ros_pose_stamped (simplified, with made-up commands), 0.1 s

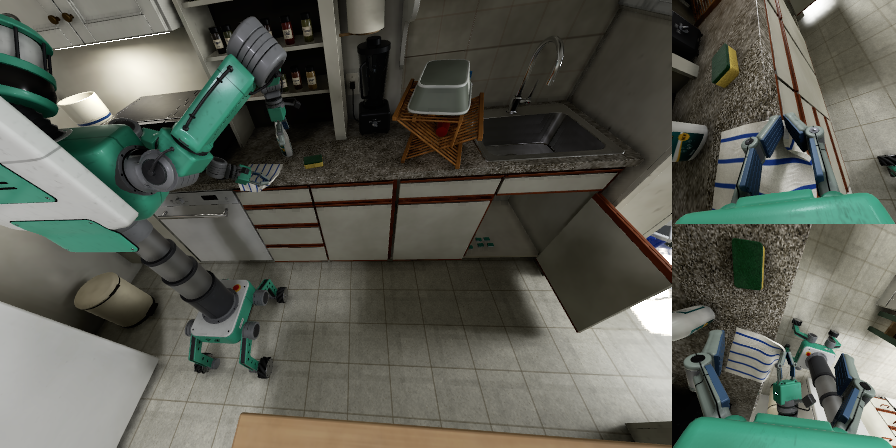R 456 -465 1095, 0 0 -100, -99 -10 0, 116. L 407 -330 905, 28 -74 -61, -91 -1 -41, 3. Base. Camera -465 -813 1581, 65 14 -75, 8 -99 -12
right_pose: {position: {x: 0.4565, y: -0.4654, z: 1.0950}, orientation: {x: -0.742, y: 0.670, z: -0.001, w: 0.001}}
right_gripper: {position: 0.1160}
left_pose: {position: {x: 0.4066, y: -0.3297, z: 0.9047}, orientation: {x: 0.575, y: -0.689, z: 0.417, w: 0.143}}
left_gripper: {position: 0.0032}
base: {forward: 0.0000, left: 0.0000, turn_left: 0.000}

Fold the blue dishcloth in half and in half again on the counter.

right_pose: {position: {x: 0.4566, y: -0.4655, z: 1.0952}, orientation: {x: -0.742, y: 0.670, z: -0.001, w: 0.001}}
left_pose: {position: {x: 0.4034, y: -0.3400, z: 0.8990}, orientation: {x: 0.518, y: -0.725, z: 0.437, w: 0.123}}
left_gripper: {position: 0.0001}
base: {forward: 0.0001, left: -0.0002, turn_left: 0.000}
